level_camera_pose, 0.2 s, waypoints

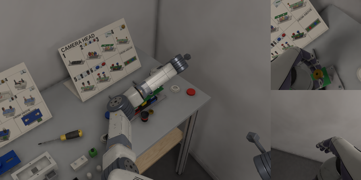R 438 823 397, 0 100 0, 95 0 30, 96, tips 15 -12 123, 21 106 124, 4 106 125, -13 107 122, -28 104 102. L 126 1002 1030, -1 100 0, 72 0 -70, 18, tips 16 -29 124, 24 -61 125, 6 -62 125, -10 -42 56, -22 -42 51. Base. Camera 1097, 0 72 70, 100 0 0
R610706349500600500595500530096t500500500i500500500m500500500r500500500l500500500 L532751507499600500572500430018t500500500i500500500m500500500r500500500l500500500 B500500500

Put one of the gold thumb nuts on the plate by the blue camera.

R609706349 L532752508499600500572500430003t502481494i498509497m499508497
